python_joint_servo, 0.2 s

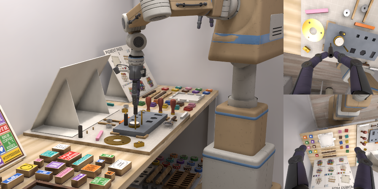R joints 132 30 -93 124 -84 40 96, 287 -194 401, 0 0 -100, 0 100 0, 126, tips 0 -74 146, 0 74 147. L joints 98 78 -117 120 -72 -8 -114, 263 447 143, 0 0 -100, 44 -90 0, 12, tips 0 15 146, 0 -13 146. Torso joints 600. Base. Camera -598 1701 540, 54 -81 -23, -83 -56 1
right.servo_j([2.300, 0.518, -1.619, 2.162, -1.467, 0.694, 1.668])
right.gripper.move(0.126)
right.move_thumb(0.000, -0.074, 0.146)
right.move_index(0.000, 0.074, 0.147)
left.servo_j([1.715, 1.360, -2.038, 2.087, -1.263, -0.136, -1.983])
left.gripper.move(0.012)
left.move_thumb(0.000, 0.015, 0.146)
left.move_index(0.000, -0.013, 0.146)
torso.move(0.600)
base.move(0.000, 0.000, 0.000)

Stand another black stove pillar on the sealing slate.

left.servo_j([1.699, 1.357, -2.044, 2.078, -1.243, -0.147, -1.991])
left.gripper.move(0.000)
left.move_thumb(0.000, 0.009, 0.144)
left.move_index(0.000, -0.007, 0.144)
